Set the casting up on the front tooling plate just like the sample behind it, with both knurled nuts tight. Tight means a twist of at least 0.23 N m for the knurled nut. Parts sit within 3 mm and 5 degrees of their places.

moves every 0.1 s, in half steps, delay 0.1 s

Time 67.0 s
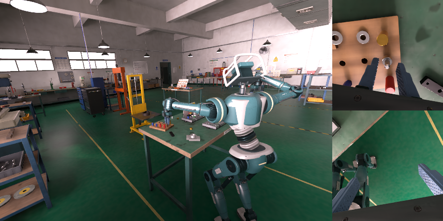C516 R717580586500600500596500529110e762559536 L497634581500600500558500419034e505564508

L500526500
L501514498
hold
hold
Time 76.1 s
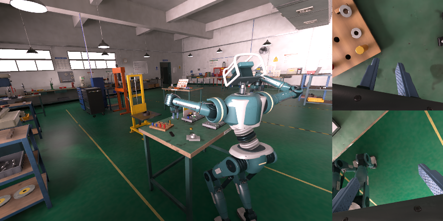C516 R717580586500600500596500529110e762559536 L515622592494598520596500528032e507555509

L388502499506462505500
L388504499506462505500
L390504500506462505500e501504506
L388506499506462505500
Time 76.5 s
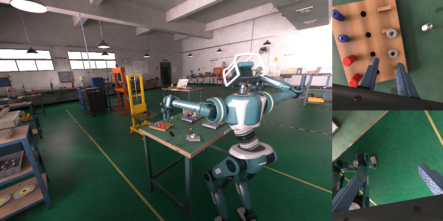C516 R717580586500600500596500529110e762559536 L492623592486597522584500554032e505558506

L386506499505460506500
L388512499504462505500
L397516500504466505500
L421522498504474505500
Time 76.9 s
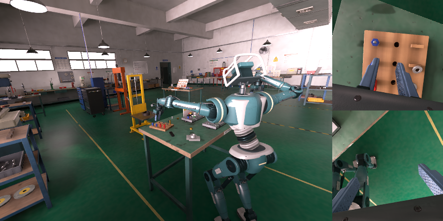C516 R717580586500600500596500529110e762559536 L468625592477595519565500576032e506561511

L453522500502482504500
L479512502
hold
hold
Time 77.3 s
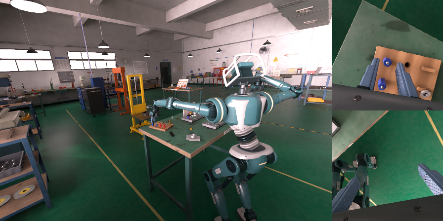C516 R717580586500600500596500529110e762559536 L459628592473595518557501582032e508564516

hold
L500524500502500501500
L499544502
L497548500
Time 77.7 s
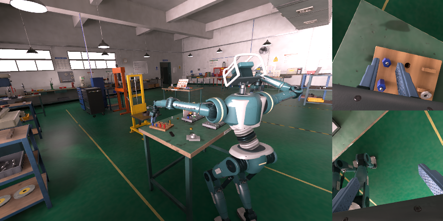C516 R717580586500600500596500529110e762559536 L459631592473594518557501582032e508565516

L499532502
L500518500
hold
hold
